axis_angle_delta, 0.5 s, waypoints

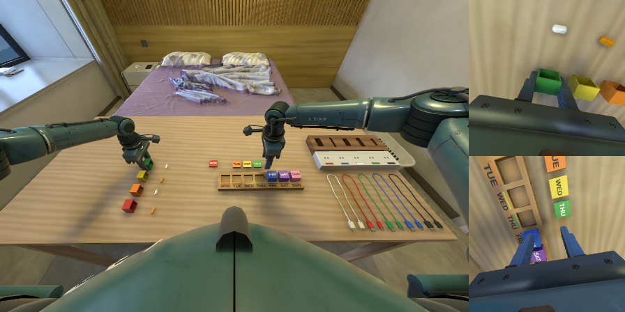R 504 -125 84, 0 1 -100, 100 1 0, 50. L 535 378 18, 0 -1 -100, -100 0 0, 35. Base. Head 0 48. Camera 108 0 550, 67 0 -74, 0 -100 0

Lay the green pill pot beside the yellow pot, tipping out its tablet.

right position: -4.1 -2.3 -0.2; rotation: -0.03 0.98 -0.18 0.5
left position: 0.0 0.0 0.0; rotation: 1.00 -0.01 0.06 0.1; gripper: 2.6
